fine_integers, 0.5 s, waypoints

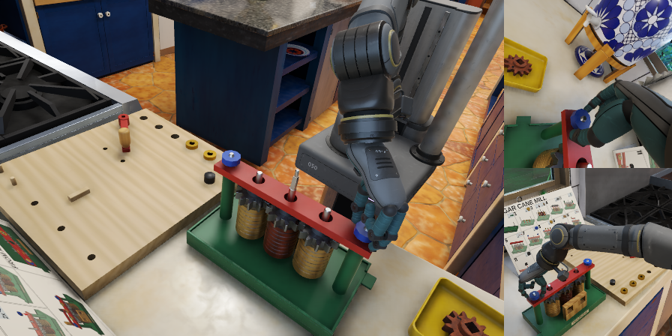R 503 204 160, 0 0 -100, 57 82 0, 21, tips 13 16 105, 12 62 105, 5 38 60. Base. Camera 846 267 471, -63 -48 -61, -67 74 11
50318,20421,16019,-9387,-29937,0,2095,1272,1607,10469,1246,6154,10546,522,3770,6022,0,0,0

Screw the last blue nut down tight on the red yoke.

50318,20421,16819,-9909,-29769,8,3000,1272,1007,10469,1246,6854,10546,522,3665,6187,-9,32,0
